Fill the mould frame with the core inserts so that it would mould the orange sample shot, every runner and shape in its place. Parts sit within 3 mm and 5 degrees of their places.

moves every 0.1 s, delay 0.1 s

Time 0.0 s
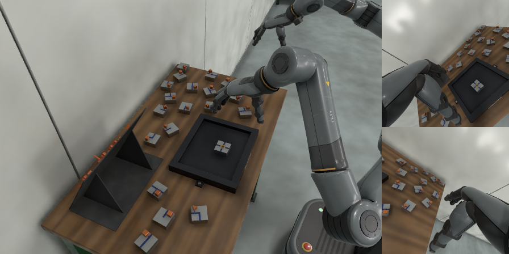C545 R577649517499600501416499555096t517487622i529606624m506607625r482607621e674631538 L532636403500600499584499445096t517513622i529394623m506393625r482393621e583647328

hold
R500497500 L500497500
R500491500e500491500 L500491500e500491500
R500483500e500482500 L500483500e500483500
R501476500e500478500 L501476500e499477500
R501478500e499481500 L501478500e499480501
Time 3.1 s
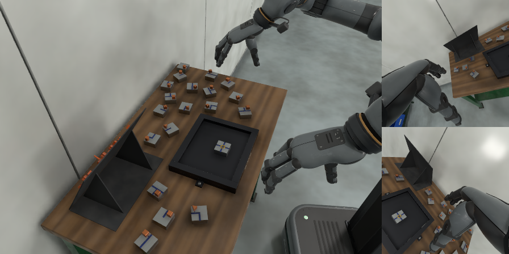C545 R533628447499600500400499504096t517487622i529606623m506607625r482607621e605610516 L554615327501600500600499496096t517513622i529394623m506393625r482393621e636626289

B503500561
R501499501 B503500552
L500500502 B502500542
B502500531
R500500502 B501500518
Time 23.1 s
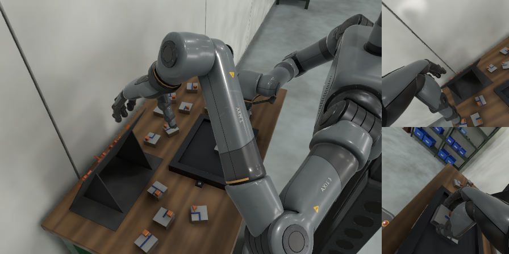C545 R537691422499600500459499409041t517519623i526576625m506577625r487542557e604667508 L475615376500600499591499458096t517513622i529394623m506393625r482393621e536626309

R501505500
R500504501
R499503501
R499503501
R499504500
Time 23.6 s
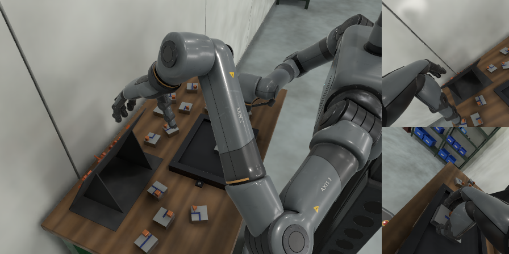C545 R537694422499600500460499409041t517519623i526576625m506577625r487542557e605667508 L475615376500600499591499458096t517513622i529394623m506393625r482393621e536626309

R500504500
R500504500
R500504500
R500505500
R500504500
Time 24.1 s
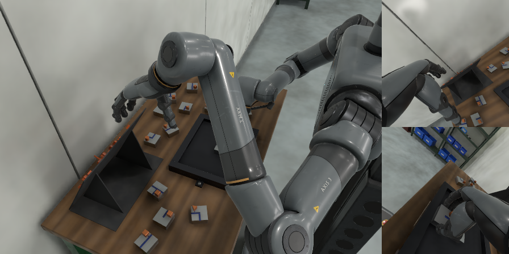C545 R537698422499600500459499409041t517519623i526576625m506576625r487542557e606668507 L475615376500600499591499458096t517513622i529394623m506393625r482393621e536626309

R500503500
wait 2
Rt504527493i499486497m500486496
Rt501507499i500497499m500496499
Rt500499500i500501500m500501500
R501498500t500499500i500501500m500501500
R501490500t500499500i500502500m500502500
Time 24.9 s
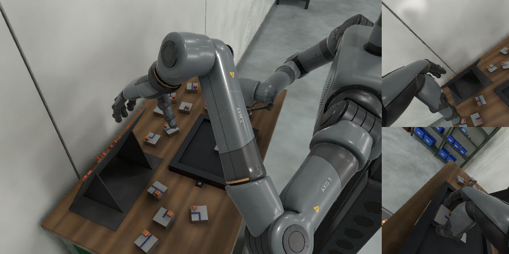C545 R537698422498600500460499409045t517517624i526578624m506578625r487542557e606668507 L475615376500600499591499458096t517513622i529394623m506393625r482393621e536626309

R500482501t500498500i500502500m500502500
R501476504500499500500t500492499i501506500m500506500r500499502
R502475510500497500500t500492500m500506500r500499505
R507483522500494500500t500495500i500503500m500503500r500499505
R511493537500491499500t500499500i500499500r500499506
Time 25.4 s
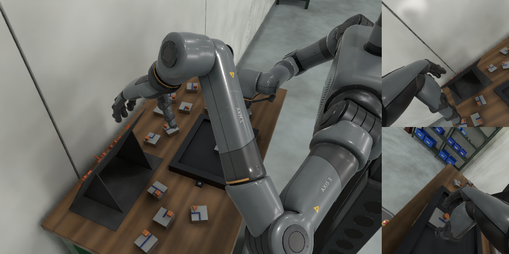C545 R537688425498600500462499407058t517509623i527584625m506584625r487541560e606664512 L475615376500600499591499458096t517513622i529394623m506393625r482393621e536626309

R514498550500488499500t500501500m500499500r500499505
R517499559500486499500i500499500m500499500e534479528
R518499563500485499500t500501500r500500502
R518500563500484499500
R518502562500484499500
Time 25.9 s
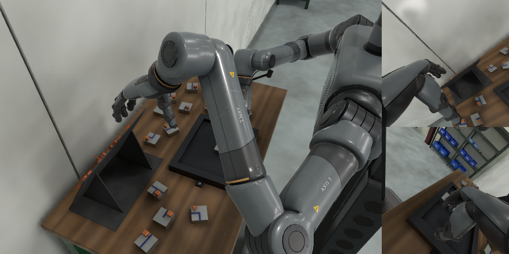C545 R546687454499600499486499401057t517510623i527583625m506583625r487540566e623652526 L475615376500600499591499458096t517513622i529394623m506393625r482393621e536626309

R517504557500486499500
R513510546500489499500
R509515534501491499500
R505516520501495499500
R502513508
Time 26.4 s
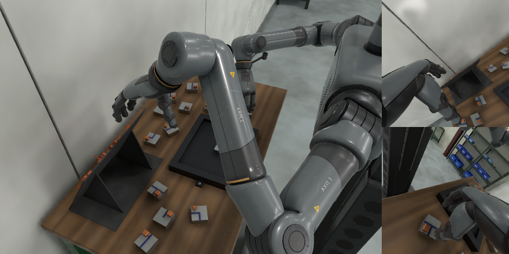C545 R552691478499600499507499400057t517510623i527583625m506583625r487540566e632646530 L475615376500600499591499458096t517513622i529394623m506393625r482393621e536626309

R501508502
hold
hold
hold
R500510501
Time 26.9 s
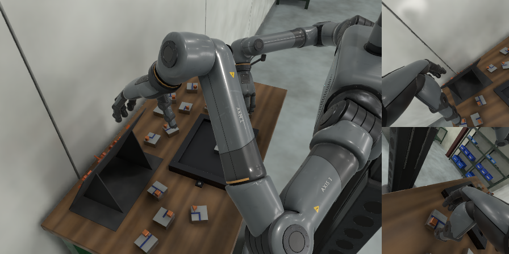C545 R553694479500600499507499400057t517510623i527583625m506583625r487540566e632646530 L475615376500600499591499458096t517513622i529394623m506393625r482393621e536626309

R500520501
R500520500
R500514499
R500507500
hold
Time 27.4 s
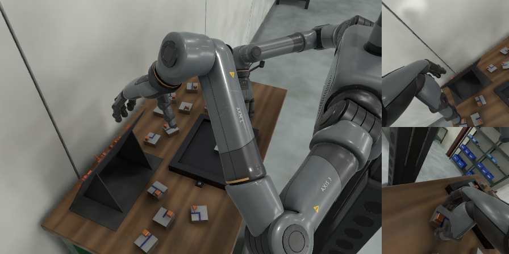C545 R553702479500600499507499400057t517510623i527583625m506583625r487540566e632649528 L475615376500600499591499458096t517513622i529394623m506393625r482393621e536626309

R500500500
hold
Rt500503500i500497500m500497500
Rt500505500i500495500m500495500
Rt500505500m500495500
Rt500505500i500495500m500495500
Rt500504500i500495500m500495500
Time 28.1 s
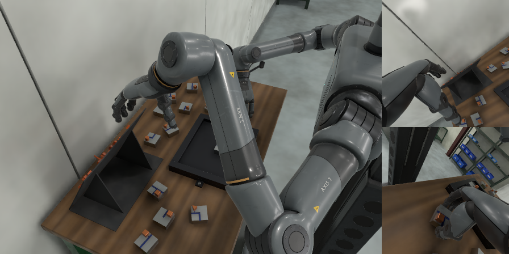C545 R553702479500600499507499400046t517515623i526577625m506577625r487540566e632649528 L475615376500600499591499458096t517513622i529394623m506393625r482393621e536626309

Rt500504500i500495500m500495500
Rt501513498i500494499m500493498r500500499
Rt502529493i499487497m500487495r500500497
Rt504541487i498481496m500481493
R501499500r500500497
Rt504541486i498479495m500479493r500500497
R501498500
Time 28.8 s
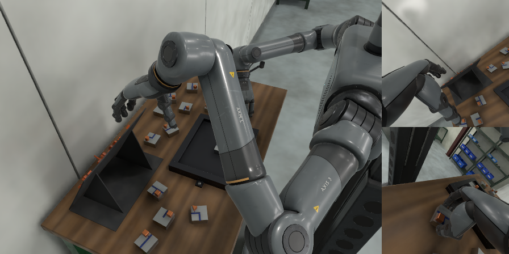C545 R553702479500600499507499400041t516518623i526575625m506576624r487540562e633649528 L475615376500600499591499458096t517513622i529394623m506393625r482393621e536626309

R500495499r500500497
R499486498500499500500
R498477495500497500500t506540486r500501497
R494466485500492500500
R488462472500487500500
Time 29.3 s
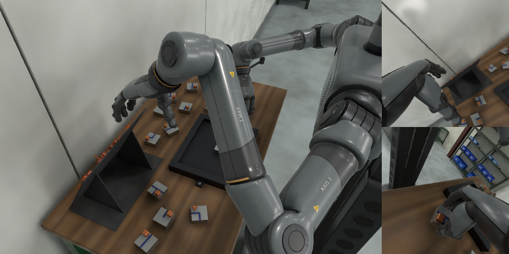C545 R552693476500600499513499401041t516518623i526575625m506576624r487541558e629647529 L475615376500600499591499458096t517513622i529394623m506393625r482393621e536626309

R479470458500481500500r500501499
R473482448500475500500
R470491443500472500500
R469496442500471500500
R470498442500472500500
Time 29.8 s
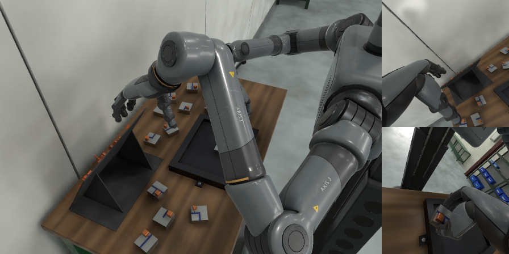C545 R538685449501600499556499417041t517518623i526575625m506575624r487542557e594651517 L475615376500600499591499458096t517513622i529394623m506393625r482393621e536626309

R470498442499472500500e434486452
R472498443499472501500e439477449
R474498446500474501500e447471447
R479500456500479501500e460469454
R484502468499485501500e473471465
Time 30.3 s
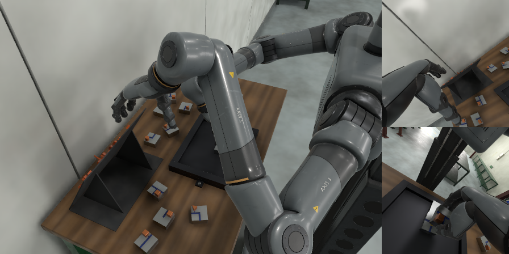C545 R524685420502600500588499453041t517518623i526575625m506575624r487542557e563639489 L475615376500600499591499458096t517513622i529394623m506393625r482393621e536626309

R491505483499492501500e485480480
R497506494e494491492
R499503500499500501500e499497500
R500500501
hold
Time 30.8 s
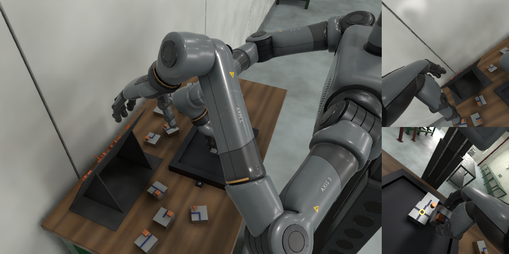C545 R521688415501600499591499460041t517518623i526575625m506575624r487542557e559633484 L475615376500600499591499458096t517513622i529394623m506393625r482393621e536626309

hold
R500502500501500500500
R499506500502500499500
R500512500
R501516500
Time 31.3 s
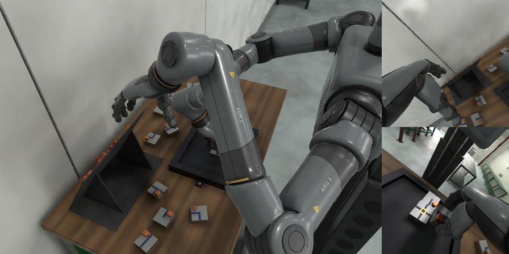C545 R521691415502600501591499459041t517518623i526575625m506575624r487542557e559634482 L475615376500600499591499458096t517513622i529394623m506393625r482393621e536626309

R501517500
R501514500
R501510501
R502506502
R501502502
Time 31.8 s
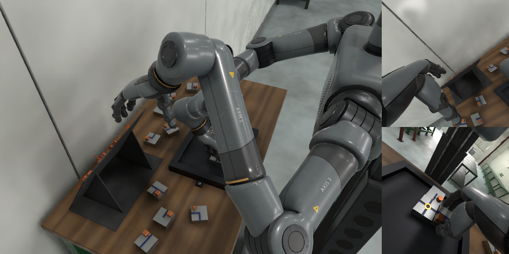C545 R521698415502600501591499459041t517518623i526575625m506575624r487542557e560638481 L475615376500600499591499458096t517513622i529394623m506393625r482393621e536626309

R501500502
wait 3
Rt502522495i499489498m500489497
Rt500499500i500499500m500499500
Ri500501500m500501500
R500498502t500499500i500502500m500502500
R500490502t500499500i500502500m500502500
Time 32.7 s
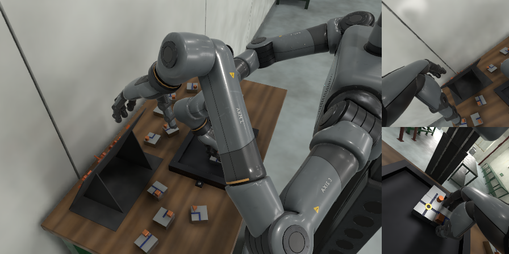C545 R522698416501600501591499459046t516515624i526577625m506577625r487542557e560638481 L475615376500600499591499458096t517513622i529394623m506393625r482393621e536626309

R500482501t500498500i500502500m500502500
R499475504500502500500t501492500i501508500m500508500r500499503e498488509
R498474510499506500500t501494500i501506500m500506500r500499505e500483518
R494481523498514501500t500497500i500503500m500503500r500498506e506488530
R490492536497522501500i500499500m500499500r500499506e516498540
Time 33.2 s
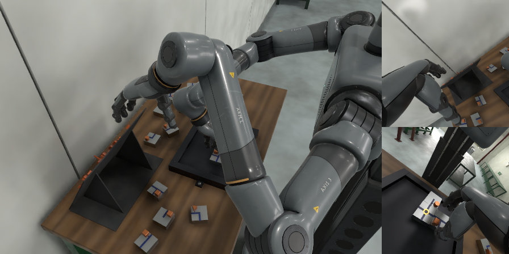C545 R521687419501600500589499454059t517509624i527584625m506584625r487541561e561632490 L475615376500600499591499458096t517513622i529394623m506393625r482393621e536626309

R488498549496529501500t500501500e526503549
R487500557495534502500r500500503
R488500561496537502500
R490499561497538502500
R490499560497537502500
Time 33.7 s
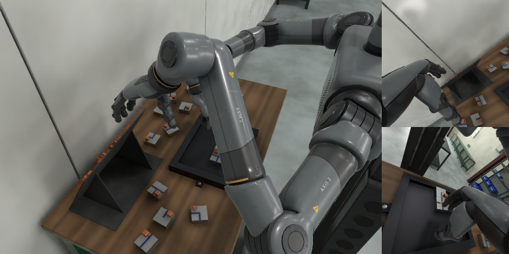C545 R514686444496600494553497415057t517510624i527583625m506583625r487540566e575633511 L475615376500600499591499458096t517513622i529394623m506393625r482393621e536626309

R489501559498537502500e544497533
R489501558499538502500e541493528
R489500557499538502500e539492523
R491500557499537502500e536493518
R491500558500537501500e533491515
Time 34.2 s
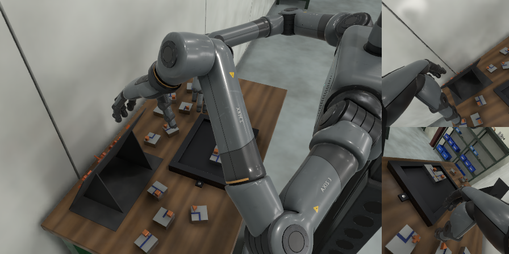C545 R508686479489599497478494403057t517510624i527583625m506583625r487540567e602631531 L475615376500600499591499458096t517513622i529394623m506393625r482393621e536626309

R490501560500537500500e527491511
R489500561500537500500e522491508
R488501560500537500500e517492506
R488502559500537499500e511493504
R486502559499537499500
